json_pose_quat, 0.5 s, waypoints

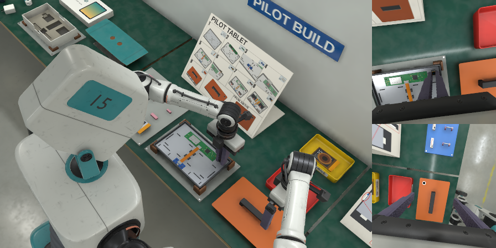R 502 -301 165, 0 0 -100, -99 -12 0, 128. L 529 -12 47, 0 -1 -100, 12 -99 1, 11. Base. Camera -70 -549 1313, 37 47 -80, 80 -60 3
{"right": {"position": [0.502, -0.301, 0.165], "rotation": [0.002, 0.747, -0.665, 0.000], "gripper": 0.128}, "left": {"position": [0.529, -0.012, 0.047], "rotation": [0.003, 0.998, 0.058, -0.001], "gripper": 0.011}, "base": [0.000, 0.000, 0.000]}

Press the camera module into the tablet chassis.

{"right": {"rotation": [0.002, 0.748, -0.664, 0.001]}, "left": {"position": [0.529, -0.013, 0.043], "rotation": [-0.002, 0.998, 0.058, -0.001], "gripper": 0.007}}
